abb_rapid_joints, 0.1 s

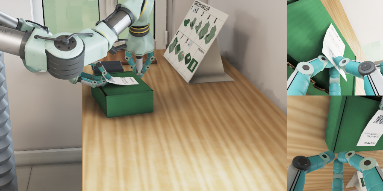R joints 71 29 -52 77 115 -115 6, 618 -151 934, 12 35 -93, 29 88 37, 6, tips 0 -10 147, 8 9 148, -5 10 148. L joints 57 18 -93 118 24 -115 -54, 539 -9 874, 93 -12 -34, 34 -4 94, 0, tips 0 7 146, 5 -4 146, -5 -4 146. Torso joints 330. Base. Camera 237 -1470 1355, 27 90 -34, 96 -29 0
T_ROB_R: MoveAbsJ [70.9,28.7,-52.1,76.6,115.3,-114.5,6.2], vmax, fine, tool0;
T_ROB_R: g_MoveTo 5.9;
T_ROB_R: Set_thumb [0.0,-9.9,146.7];
T_ROB_R: Set_index [8.2,8.6,147.6];
T_ROB_R: Set_middle [-5.5,9.7,147.8];
T_ROB_L: MoveAbsJ [57.2,17.6,-93.4,117.7,23.9,-114.8,-53.6], vmax, fine, tool0;
T_ROB_L: g_MoveTo 0.0;
T_ROB_L: Set_thumb [0.0,7.1,146.3];
T_ROB_L: Set_index [5.3,-3.9,146.2];
T_ROB_L: Set_middle [-5.4,-4.0,145.7];
Set_torso [330.1];
Set_base [0.0,0.0,0.0];

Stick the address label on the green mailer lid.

T_ROB_R: MoveAbsJ [71.8,25.9,-53.8,75.4,114.2,-114.7,7.9], vmax, fine, tool0;
T_ROB_R: g_MoveTo 4.0;
T_ROB_R: Set_thumb [0.0,-10.0,147.0];
T_ROB_R: Set_index [5.9,7.7,146.6];
T_ROB_R: Set_middle [-3.8,8.7,146.7];
T_ROB_L: MoveAbsJ [57.4,17.6,-93.5,117.3,23.8,-114.3,-53.6], vmax, fine, tool0;
T_ROB_L: g_MoveTo 10.3;
T_ROB_L: Set_thumb [0.0,-8.1,137.1];
T_ROB_L: Set_index [-14.1,8.3,131.4];
T_ROB_L: Set_middle [13.3,7.1,131.9];
Set_base [0.0,-0.1,0.0];
